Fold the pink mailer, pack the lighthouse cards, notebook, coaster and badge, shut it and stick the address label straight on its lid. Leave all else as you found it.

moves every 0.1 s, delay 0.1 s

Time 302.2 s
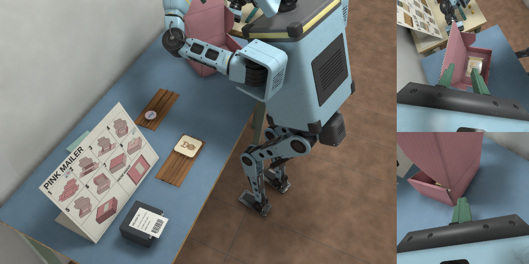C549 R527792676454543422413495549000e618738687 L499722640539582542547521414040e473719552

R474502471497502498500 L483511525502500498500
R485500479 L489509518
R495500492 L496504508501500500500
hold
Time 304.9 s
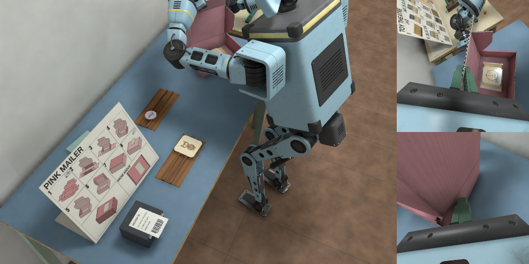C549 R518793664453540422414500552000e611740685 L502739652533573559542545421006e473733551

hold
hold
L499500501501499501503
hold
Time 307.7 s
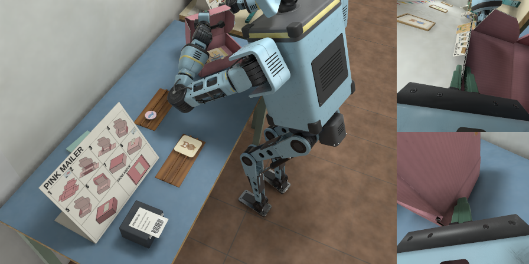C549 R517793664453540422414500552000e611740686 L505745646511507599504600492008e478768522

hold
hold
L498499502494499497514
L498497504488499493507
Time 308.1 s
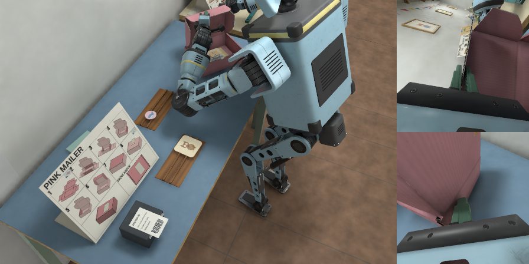C549 R517793664453540422414500552000e611740686 L505745645511502599501600498008e481772521

L499496504486500491500
L499496503485500491512
L498496502485500491500
L498496502485500492517
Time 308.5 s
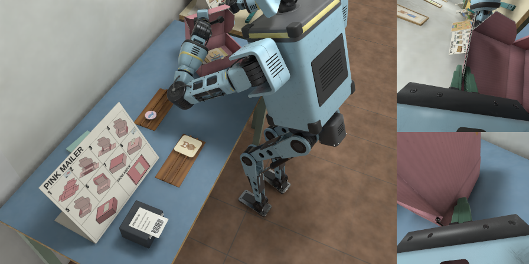C549 R517793664453540422414500552000e611740686 L504744647511521597512597478007e476764526

L498496501485500492500
L498496501486500491505
L498496500486500491500
L498494498485500492505
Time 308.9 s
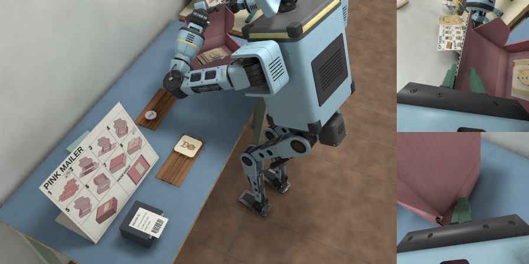C549 R517793664453540422414500552000e611740686 L503742647515540590524587457030e473754532

L498491496485499493500
L498488495485498494505
L497484493486497496500
L496480491486496498504
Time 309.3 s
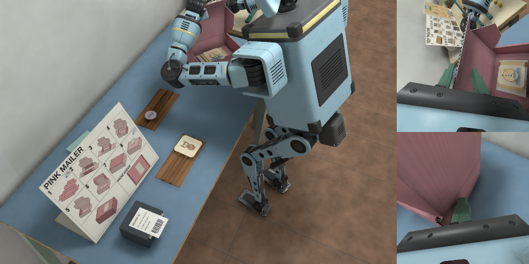C549 R517793664453540422414500552000e611740685 L503739646519557580533572440040e471745538

L499478494487495499500
L502477499488495500504
L504480503489495501500
L505483506490495502500
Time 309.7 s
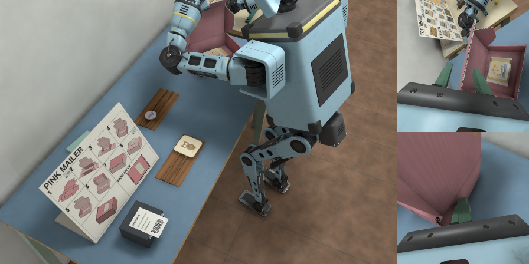C549 R517793664453540422414500552000e611740685 L502730644515571568539559429048e471732545

L505488511489496501500
L504491515487497500500
L503495519486497499500
L504497521487497500500
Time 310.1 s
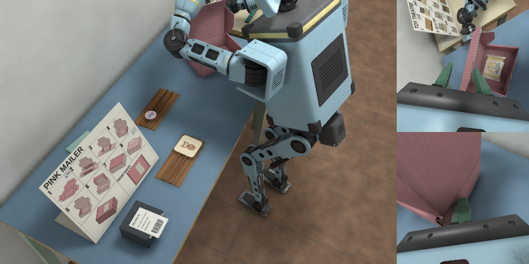C549 R517793664453541422414500552000e611740685 L504724648511582556543547423048e475720556

L505501521488497500500
L505504519490498500500
L504508518491498500500
L504511517491498501500
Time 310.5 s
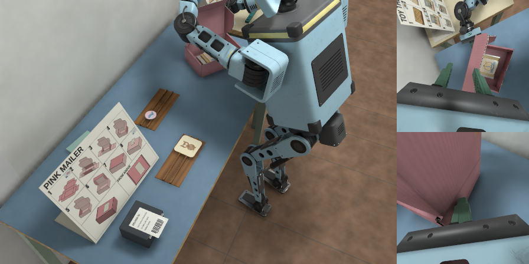C549 R517793664453540422414500552000e611740685 L506724657509591540546532417048e486711569

L504514515492499501500
L504517513493499501500
L504519510494499501500
L504519507496499501500
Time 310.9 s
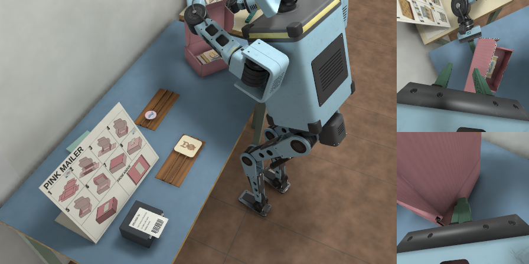C549 R517793664453540422414500552000e611740686 L508730663508596528547521415048e495708577

L502513504498500501500
hold
hold
hold
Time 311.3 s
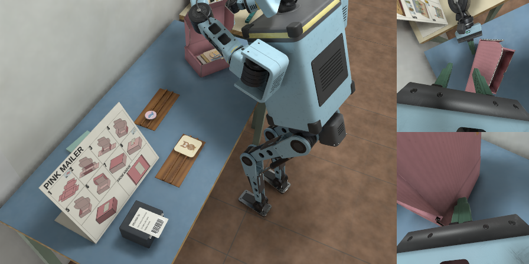C549 R517793664453540422414500552000e611740686 L509735665506597524547518414048e499710580

L502503497
L504507493
L505508490
L506506489501500500500
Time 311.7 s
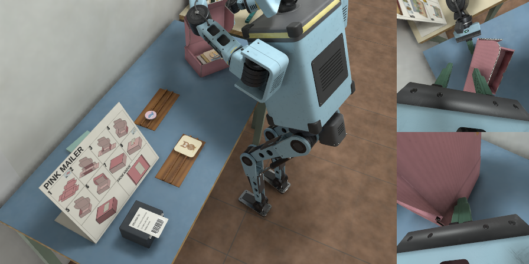C549 R517793664453540422414500552000e611740686 L510737663506597524548519414048e497711579

L506505489
L506505489501500501500
L506506489
L506508490501500501500
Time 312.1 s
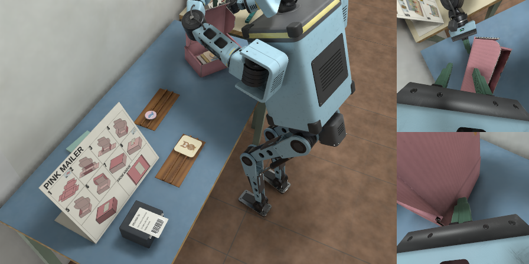C549 R517793664453540422414500552000e611740686 L513739658505596526547521414047e492714575

L506509490
L506509490501500500500
L506509490501500501500
L506510490502500501500
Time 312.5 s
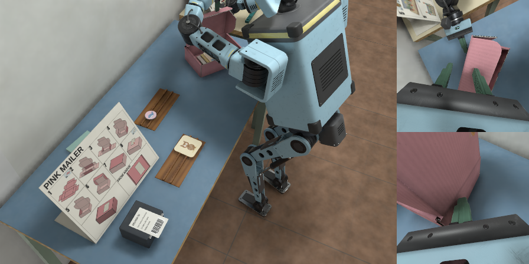C549 R517793664453540422414500552000e611740685 L515742654504596528548522415047e488718572

L506509490
L506509491502500501500
L506509491502500501500
L506510491502500501500
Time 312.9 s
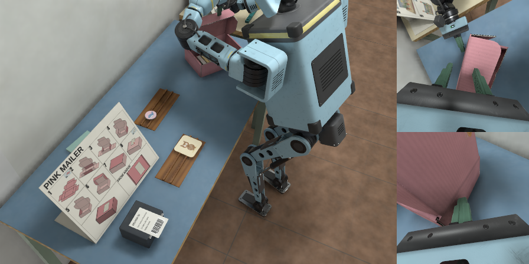C549 R517793663453540422414500552000e611740685 L517745649503595530547526416047e485721569

L507510491502500501500
L507510492502500501500
L506510492503501501500
L504510492503501501500
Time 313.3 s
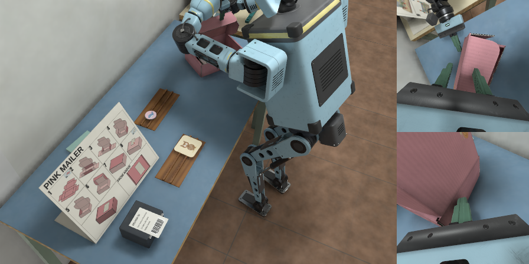C549 R517793663453540422414500552000e611740685 L520748645501594533547529416048e482724566

L504511491503500502500
L505513491502500502500
L505513490502500501500
L504511491502500501500
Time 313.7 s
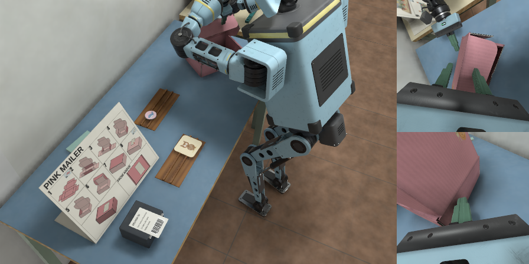C549 R518793664453540422414500552000e611740686 L522751641499593537546534418047e480726563

L503508494
hold
hold
hold
L502506498501500501505
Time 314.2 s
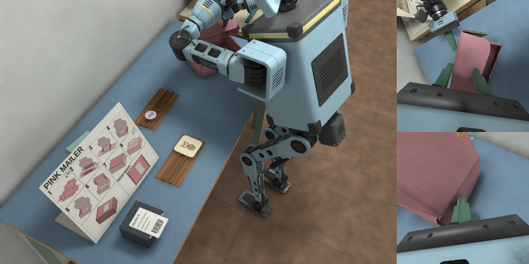C549 R517793664453540422414500552000e611740685 L523753639499592539546535418047e479728561

L504509495502499501503
L504511493502499501500
L504512493501499501500
L504514492500499501500
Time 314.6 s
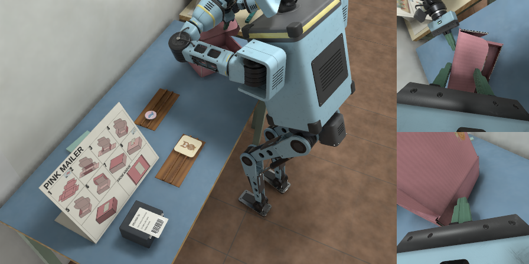C549 R517793664453540422414500552000e611740686 L524754637497591542546539420052e478730560

L504515492501500501500
L504517493
L504518493501500500505
L504518494501500501500
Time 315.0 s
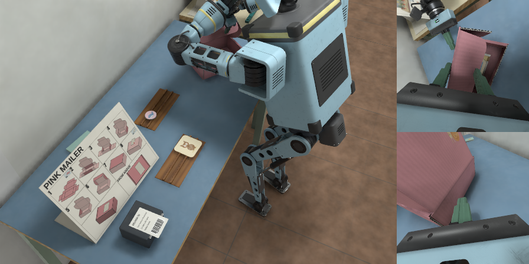C549 R518793664453540422414500552000e611740685 L526758635494589545545542421052e477732558

L504519493500500501500
L505523492499500500500
L505527492498500500500
L504530493498500499494
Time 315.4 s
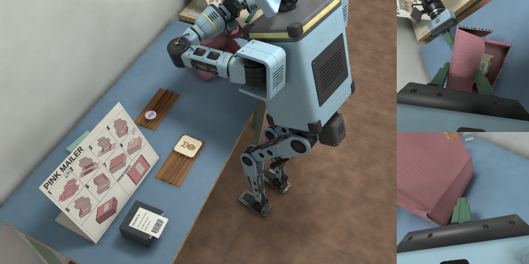C549 R518793663453540422414500552000e611740685 L527759633491586551544549425063e476734556

L503525494499500499500
L502514497
L501508498
hold
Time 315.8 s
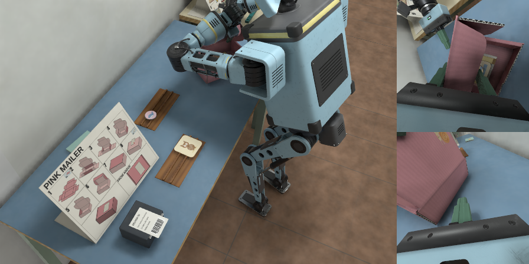C549 R517793664453540422414500552000e611740686 L528766631491586551544549425060e476738554

hold
hold
hold
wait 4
L500500500500500500500
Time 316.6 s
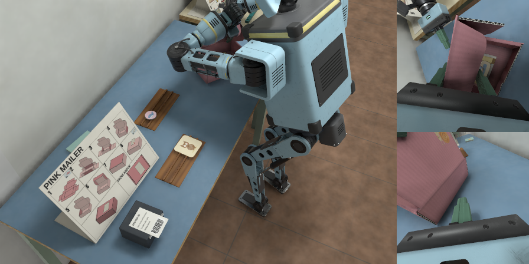C549 R517793664453540422414500552000e611740686 L528766631491586550544549424060e476738554

hold
hold
hold
L500500500500500500500
hold
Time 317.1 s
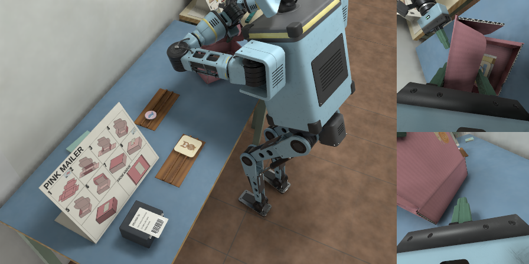C549 R517793664453540422414500552000e611740686 L528766631491586550544548424059e476738554

hold
hold
L500500500501500500528
hold
hold
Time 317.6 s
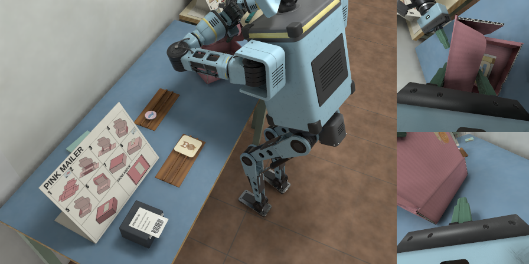C549 R517793664453540422414500552000e611740686 L528766631492587549544548424062e476737554

hold
R501500500 L500499500499500500514
R504496502501500500500 L500492499495501498500
R507491504503499499500 L501484499492503495507
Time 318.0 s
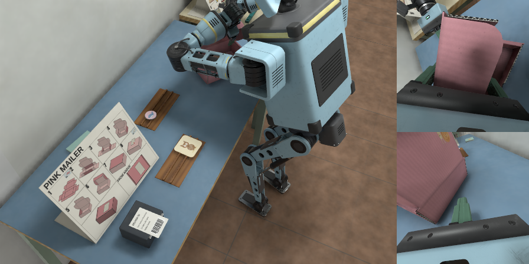C549 R518793664453540422414500552000e611740686 L528766631492587549544548424101e476737555

R508489505503499499500 L499477500490502493500
R508490505503499499500 L496473502489501493500
R508490505503499499500 L494472503490501493500
R509490505503498499500 L493471503492501493500
